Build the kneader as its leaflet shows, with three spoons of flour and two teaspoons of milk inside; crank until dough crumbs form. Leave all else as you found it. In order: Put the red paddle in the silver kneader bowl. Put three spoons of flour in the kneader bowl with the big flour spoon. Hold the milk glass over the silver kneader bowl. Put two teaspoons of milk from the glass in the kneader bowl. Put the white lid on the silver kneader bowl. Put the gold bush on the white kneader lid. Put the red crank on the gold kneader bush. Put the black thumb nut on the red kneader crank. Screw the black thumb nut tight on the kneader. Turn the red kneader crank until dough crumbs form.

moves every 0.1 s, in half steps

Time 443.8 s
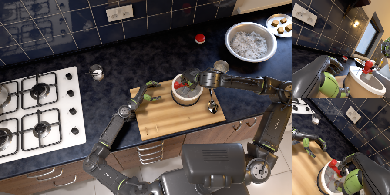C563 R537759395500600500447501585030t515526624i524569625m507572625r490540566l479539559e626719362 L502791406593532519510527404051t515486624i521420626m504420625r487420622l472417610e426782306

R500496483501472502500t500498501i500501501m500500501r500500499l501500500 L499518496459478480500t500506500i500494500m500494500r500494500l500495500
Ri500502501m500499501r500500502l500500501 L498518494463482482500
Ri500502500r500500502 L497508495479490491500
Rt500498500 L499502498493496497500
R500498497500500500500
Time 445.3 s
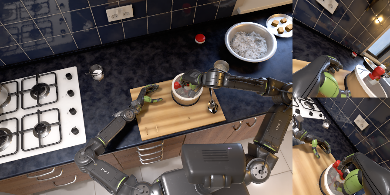C563 R537759393500600500437500577031t515524624i524570625m506570625r490540566l479539560e628720361 L501795405594526524524500403062t515492624i521414626m504414625r487414622l472412609e421769309

Lt498523497i500475493m500483497r500489499l500495498
R500498497 Lt498534490i500468489m500472493r500475494l499486494
Lt500533485i500471486m500465486r500464487l498471482
Lt500522486i500480488m500476489l498471480
Lt502510491i500489492m500486491r500481489
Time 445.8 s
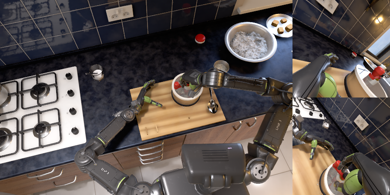C563 R536759393500600500437500577031t515524624i524570625m506570625r490540566l479539560e628720361 L501795405594526524524500403096t514531612i521375611m504377613r487378611l470385594e421769309

Lm500493495l499491491
Lt501502497r500495496l499495495
L509498499
L533504506t500501499
L556510509
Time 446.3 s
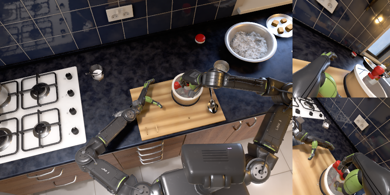C563 R536759393500600500437500577031t515524624i524570625m506570625r490540566l479539560e628720361 L504795406594526524524500403096t515536606i521370607m504370608r487369604l469376585e422768311

L563514512
L560512511
L553508509
L546506506
L540504508
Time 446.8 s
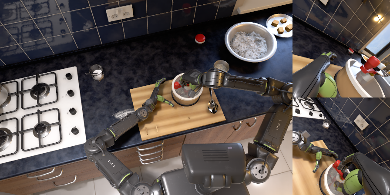C563 R537759393500600500437500577031t515524624i524570625m506570625r490540566l479539560e628720361 L520799409594526523524500403096t515536606i521370607m504370608r487369604l469376585e431768321

L536502509
L535500507
L535500507
L535500507
L529498506500500500500
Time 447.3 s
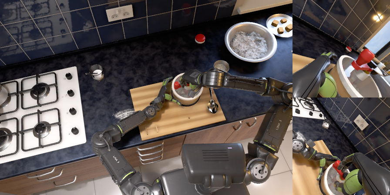C563 R537759393500600500437500577031t515524624i524570625m506570625r490540566l479539560e628720361 L530800411594526524524500403096t515536606i521370607m504370608r487369604l469376585e437767328

L517498500
hold
hold
hold
hold
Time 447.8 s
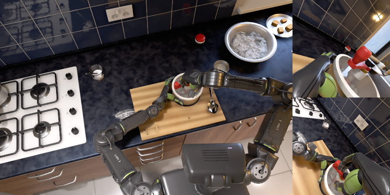C563 R537759393500600500437500577031t515524624i524570625m506570625r490540566l479539560e628720361 L532800412594526523524500403096t515536606i521370607m504370608r487369604l469376585e439767329

Lt500498502i500503502m500502502r500502502l501503503
Lt500495505i500505505m500505505r500505504l502505506
Li500505504r500505504l502505506
Li500505504m500505504r500505504l501505505
Lt500502497i500506504m500506504r500504504l501505504
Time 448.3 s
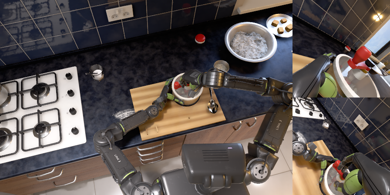C563 R537759393500600500437500577031t515524624i524570625m506570625r490540566l479539560e628720361 L532800412594526523524500403096t515533610i521376612m504375613r487375609l471383592e439767329

Lt500503497m500505504r500504504l500505504
Lt500502498i500504504m500505504r500505504l500505504
Li500502502m500505504r500506504l500504504
Li500499499m500505504r500506504l500506504
Lt500499501i500501500m500501500r500506504l500502502
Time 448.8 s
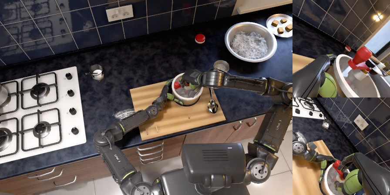C563 R536759393500600500437500577031t515524624i524570625m506570625r490540566l479539560e628720361 L532800412594526524525500403096t515535608i521380615m504382619r487383615l472391599e439767329

Lt500494504i500506503m500502500r500505503l500499499
hold
hold
hold
Lm500503501
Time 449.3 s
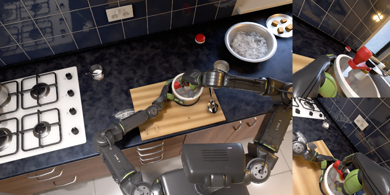C563 R536759393500600500437500577031t515524624i524570625m506570625r490540566l479539560e628720361 L532800412594526524525500403096t515531610i521381616m504382619r487387618l473393601e439767329

Lt500498501
hold
hold
R498518497t500508500i500492500m500495500
R497536495499500498500t500512500i500488500m500489500
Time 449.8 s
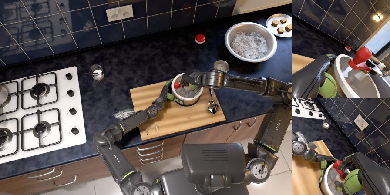C563 R536761393500600500437500577028t515525624i524568626m506569625r490540566l479539560e628720362 L531800412594526524525500403096t515532610i521381616m504383619r487387618l473393601e439767329

R497538495t500512500i500489500m500488500
R498530497t500505499i499497499m500497499
R502526496t500503500i500497500m500496500
R502524496t500505498i500496499m500496499l500500499
R500524497t501513496i499492498m499492497r500500497l500500497
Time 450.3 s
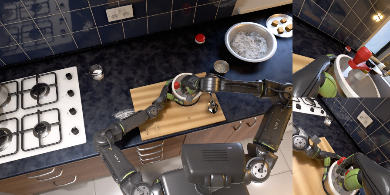C563 R536770393500600499437501577004t515537624i524556625m506557625r490540566l479539560e628724363 L531800412594526524525500403096t515532610i521381616m504383619r487387618l472393600e439767329

R495522503t500502499i500498499m500498499r500501500l501500500
R471512528t501505499i499498499m500498499r500500499l500500499e467500516
R446504556t500496501i500502500m500502501r500500502l500500501e440496526
R444500580t500502500i500499500m500499500r500500499l500500499e434504528
R460500595t499495502i501502501m500503502r500500501l500500501e440512523
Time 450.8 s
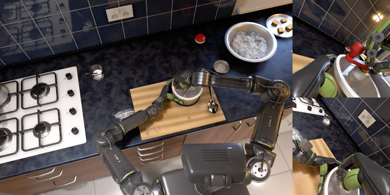C563 R527773404501600499437501577000t515542623i523554624m506553624r490540565l479539558e618725368 L531800412594526524525500403096t515532610i521381616m504383619r487387618l472393600e439767329

R484496605m500504502e451514518
R508496607i500502501m500504502e465516513
R535494598m500503501
R559496579
R576496551
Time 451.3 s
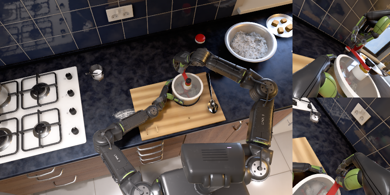C563 R532773431501600499436501577005t515537624i523556625m506558626r490540566l478539559e611730371 L531800412594526524525500403096t515532610i521381616m504383619r487387618l472393600e439767329

R587496526m500499500
R591496496m500498499
R588498469t500499500e580500467
R580498440
R565494419
